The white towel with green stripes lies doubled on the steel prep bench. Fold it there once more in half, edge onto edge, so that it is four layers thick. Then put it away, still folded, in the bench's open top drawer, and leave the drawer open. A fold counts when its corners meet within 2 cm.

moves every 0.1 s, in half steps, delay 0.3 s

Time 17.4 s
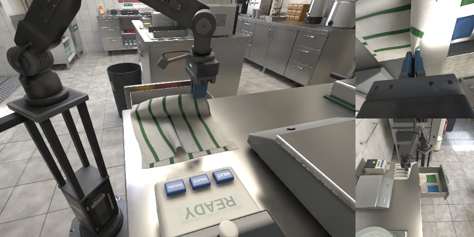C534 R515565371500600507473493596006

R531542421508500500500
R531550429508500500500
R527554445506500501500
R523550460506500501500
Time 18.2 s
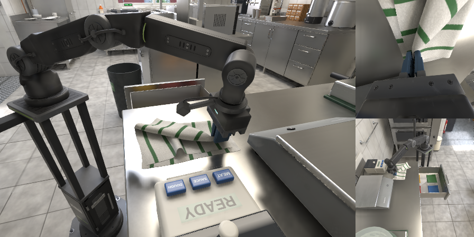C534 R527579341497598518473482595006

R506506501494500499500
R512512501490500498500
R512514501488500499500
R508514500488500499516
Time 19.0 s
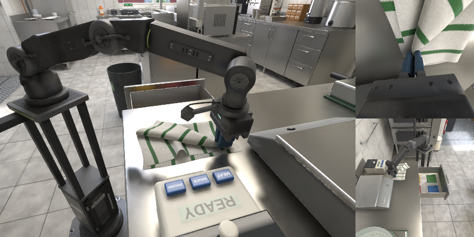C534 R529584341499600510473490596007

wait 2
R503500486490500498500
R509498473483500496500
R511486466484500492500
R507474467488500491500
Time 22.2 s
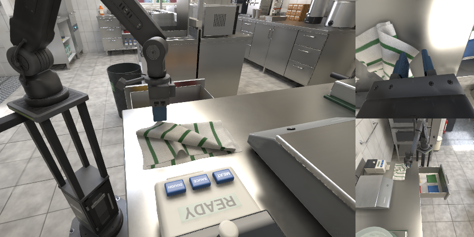C534 R486580367500600496482504598032

R500526500
R500526500
R500520500
R500512500
R500508500
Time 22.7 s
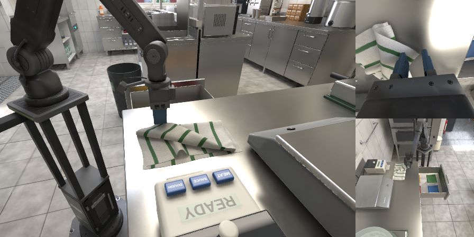C534 R486583367500600496482504598032

R500506500
R498504500500500500489
hold
R498504500500500500478
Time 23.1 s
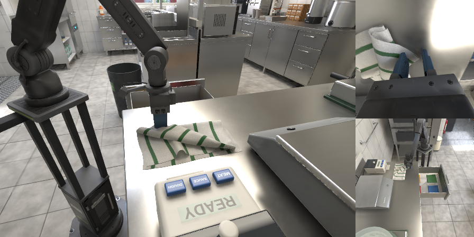C534 R486586367500600496482504598032

hold
R500504500502500500491
R498506501502500500495
R498506501500500500495
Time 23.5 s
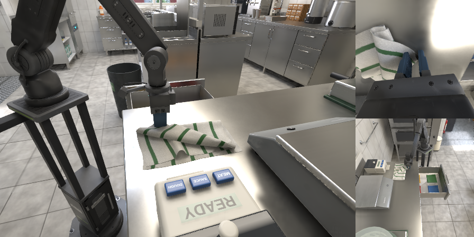C534 R486586367501600496482504598014

hold
hold
R497476495504512499500
R497452487509522498500
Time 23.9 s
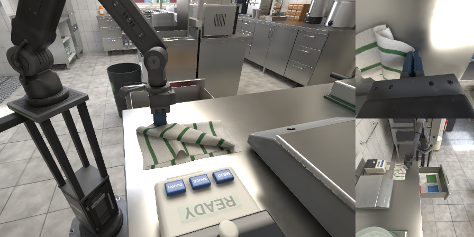C534 R486586367501600496482504598003

R498436468511530499500
R497432450513534499500
R497438433513534499500
R497454423511534499500
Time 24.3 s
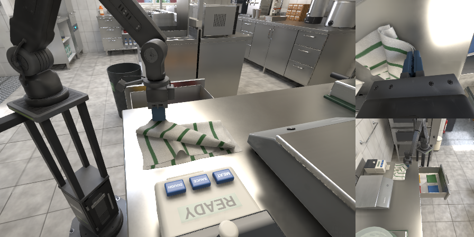C534 R485581366501600499490502599003

R496474412511534497500
R495494408511534497500
R496516410513536499500
R496536418513536499500
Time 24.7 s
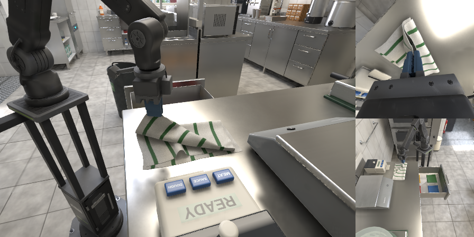C534 R485567350503600508518492598003

R496544437511532499500
R498544458507524498500
R499528479502514499500
hold
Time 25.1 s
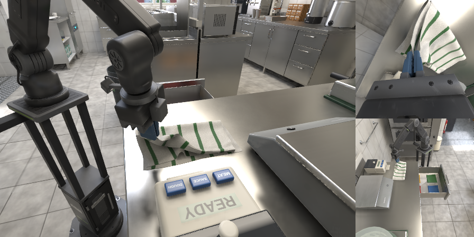C534 R484570333507599515540483590003

R500500498
hold
hold
hold
R509514496495500503500
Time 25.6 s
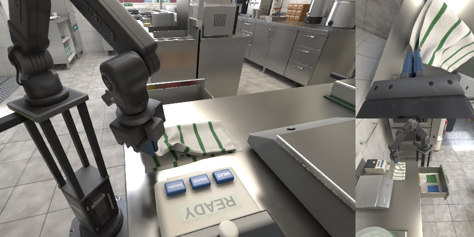C534 R483577327510598517550480584003

R517528492490500506500
R515534491488498507500
R510530494490498506519
R505516495493500502500
hold
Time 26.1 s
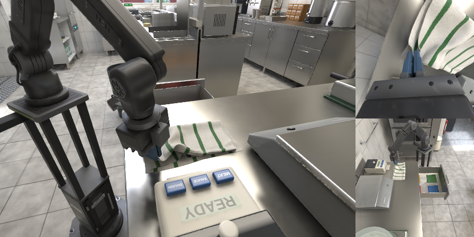C534 R486580326507599513551485585003

hold
hold
hold
hold
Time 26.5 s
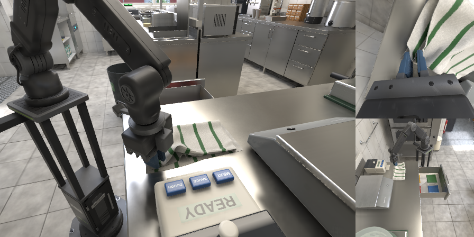C534 R486583325505599509551490586019

hold
R494502490493500504500
R487504478487500509500
R481502468487500509500
R477494463492500506500
R481468470496502501500
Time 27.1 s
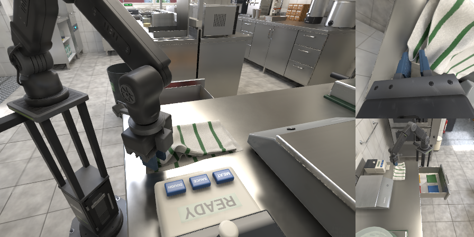C534 R486584325504600507551492586022

R488446484498508500510
R496450509502524499500
R501468529503540497520
R505484543503550497500
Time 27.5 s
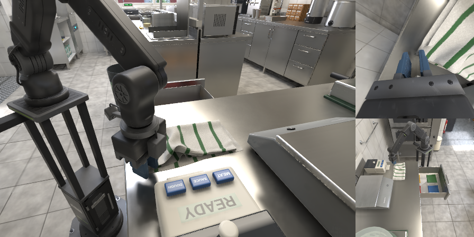C534 R482583318500600501551500586022

R506494547503554495516
R507506553505556495500
R506516555505556495500
R506526549503546497500
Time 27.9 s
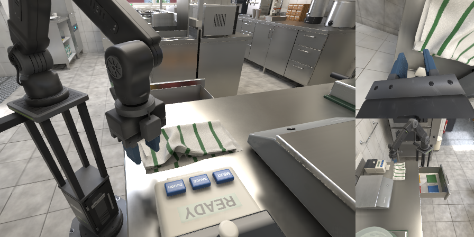C534 R482573323502600501572497569042

R505530538503532497500
R503520521502518499500
R500506506500506500500
hold
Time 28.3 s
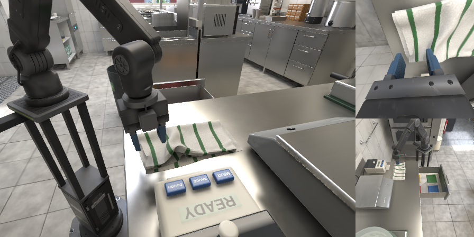C534 R483575333506600503592493539050

hold
R487500495500496500503
R476502490500494500500
R482502491
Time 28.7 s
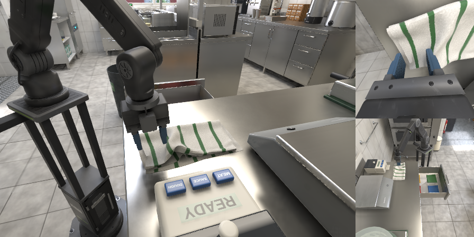C534 R483579337507600502596492529050

R493500496500498500500
hold
hold
hold
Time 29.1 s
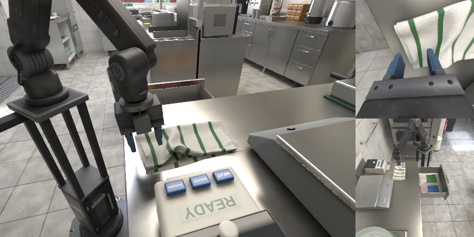C534 R480579335507600503595492531053

hold
R500508500
R500520500
R500528500500500498500
R500530500
R500524500
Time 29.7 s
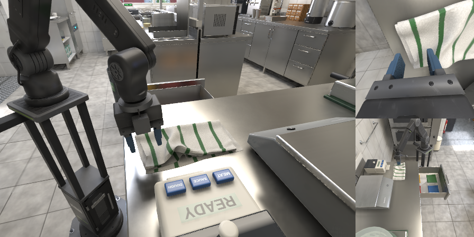C534 R480579335507600503595492532053

R500514500
R500508500
hold
R502506500500500500482
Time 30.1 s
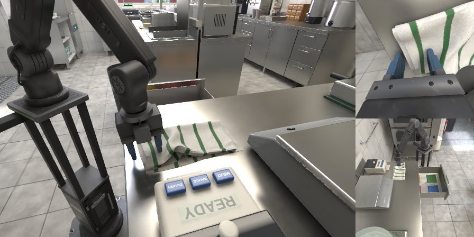C534 R480585335508600503594491532053

R504504501
R507504504500500500464
R513504505
R517504506500500498490
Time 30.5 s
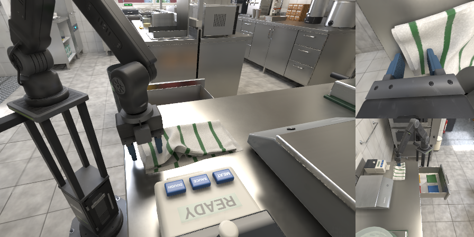C534 R480585335508600503595492532053

R517502506500500498490
R515504506500500500490
R514504503500500500491
R510504502500500500490
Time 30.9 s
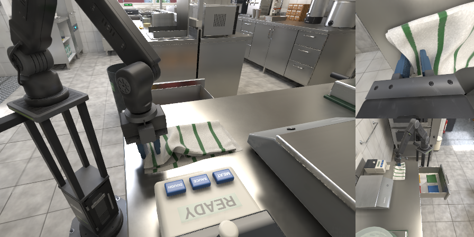C534 R482586336508600502594492532022

R506504501500500500490
R500504502500500500490
R498504501500500500490
R500504500500500500490
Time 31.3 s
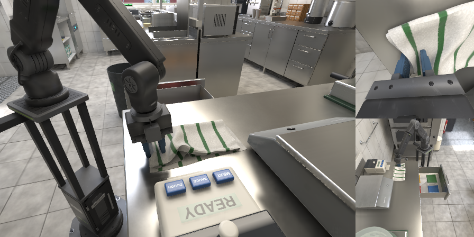C534 R485586337508600502594491532023

R500504500500500502490
R498504501500500502493
R498504501500500500494
R498504500500500500494
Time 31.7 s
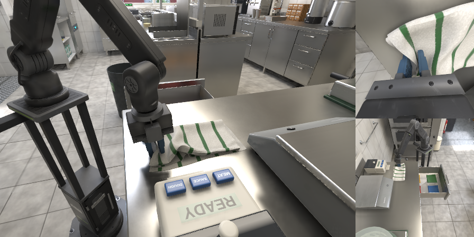C534 R486586337509600502594491532018

R498504500501500502494
R498504501501500502495
hold
hold
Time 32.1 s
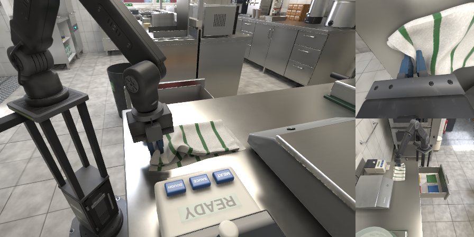C534 R486586337509600502594491532012

R502486500500500502500
R507470504499500504500
R515440506499502506500
R519414505498502508500
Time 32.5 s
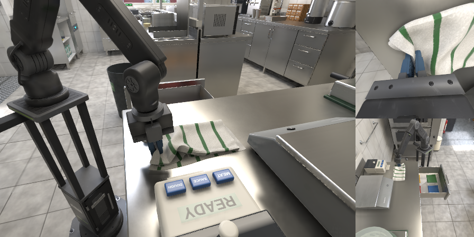C534 R486585337508600503594492532008

R523398506498502510500
R523394508496500507500
R523392508499500506500
R521394507499502504500
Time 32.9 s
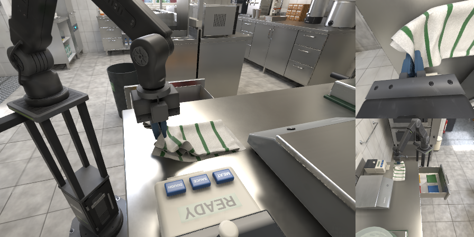C534 R489571338503600501595496531006

R521394507
R521394507500502500500
R521400516
R524414529
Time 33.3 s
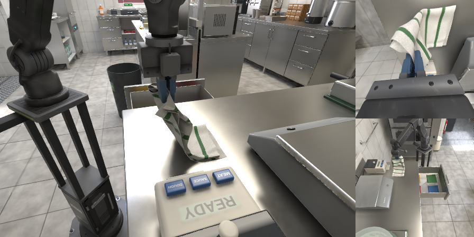C534 R493550340500600500595500530006

R532440554
R536462575500502500500
R541478591
R541484597500502498500
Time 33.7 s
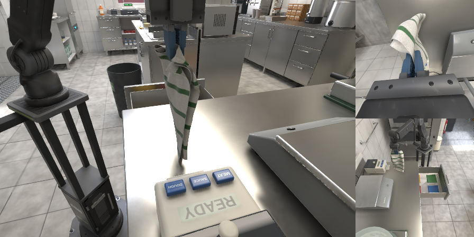C534 R498529343500600500596500530006

R542492602
R542498602503502497500
R542502602503500495500
R542502602502500492500
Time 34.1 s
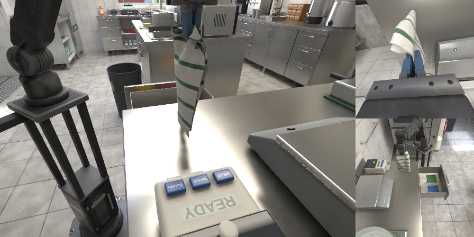C534 R508522365501600499596500528006

R541502604502500492500
R542502602501500494500
R542504602501502494500
R542504602501502494500
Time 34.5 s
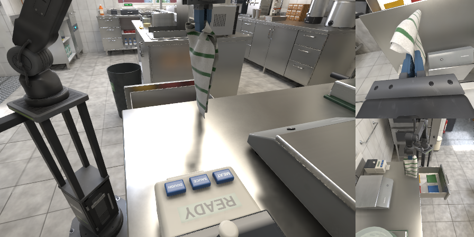C534 R517522387504600500596496528006

R542504602502500492500
R539506597502500492500
R536510586503500488500
R532514576505500487500
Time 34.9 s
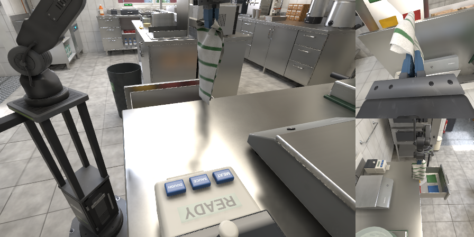C534 R526523409509600501596491527006

R528516567506500485500
R524518558506500485500
R518514542503500488500
R512510526502500492500
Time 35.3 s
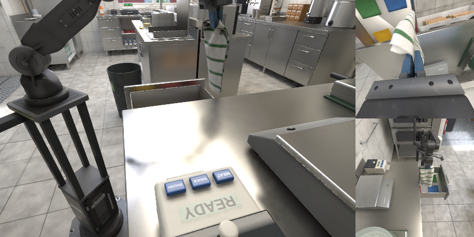C534 R533525428517598504595483527005

R505504514
hold
hold
hold
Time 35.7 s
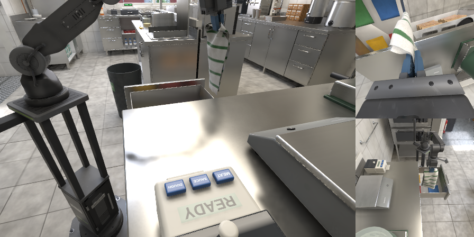C534 R537528436524597506593475526005

hold
hold
hold
hold
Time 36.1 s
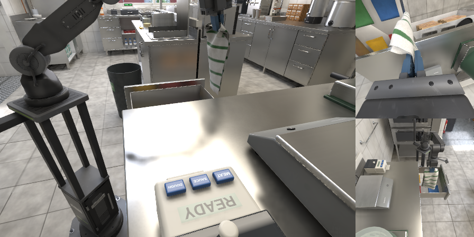C534 R537528436524597506593475526005

hold
hold
hold
hold
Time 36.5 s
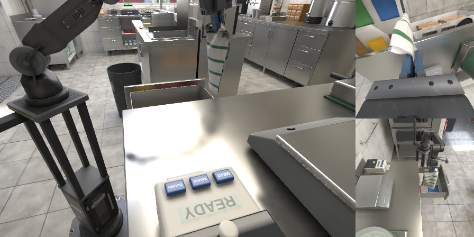C534 R537528436524597506593475526005

hold
hold
hold
hold
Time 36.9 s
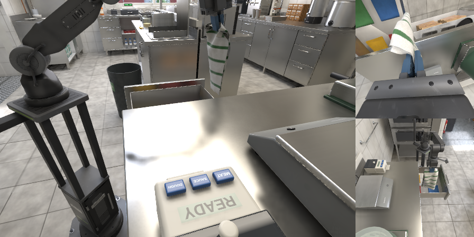C534 R537528436524597506593475526005

hold
hold
hold
hold
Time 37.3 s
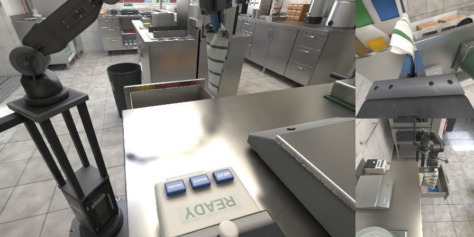C534 R537528436524597506593475526005

hold
hold
hold
hold
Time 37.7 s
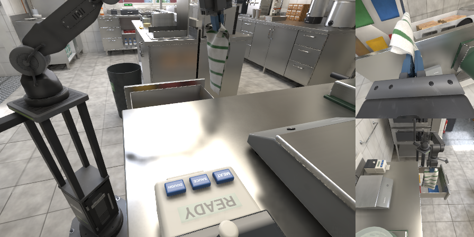C534 R537528436524597506593475526005

hold
hold
hold
hold
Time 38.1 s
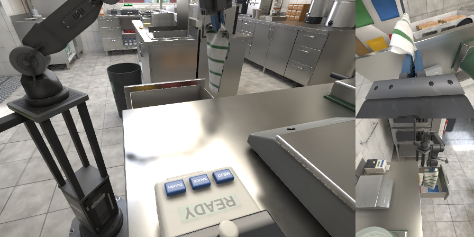C534 R537528436524597506593475526005

hold
hold
hold
hold
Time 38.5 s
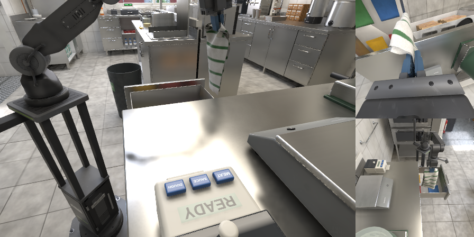C534 R537528436524597506593475526005

hold
R494530500498500510500
R484562500495500521500
R477590500493500529500
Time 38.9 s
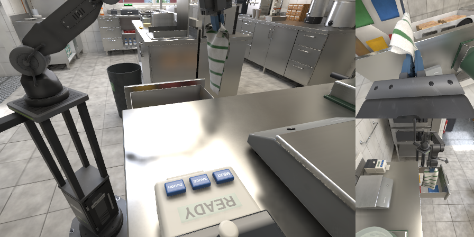C534 R537528436524597506593475526005

R475600500492500531500
R482610499494500523500
R490610499497500512500
R496610499
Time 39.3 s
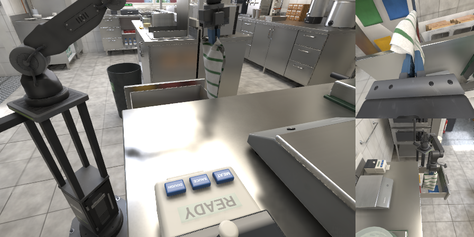C534 R533543436508600502596492527005

R496610499
R488604497
R477594494
R459580490
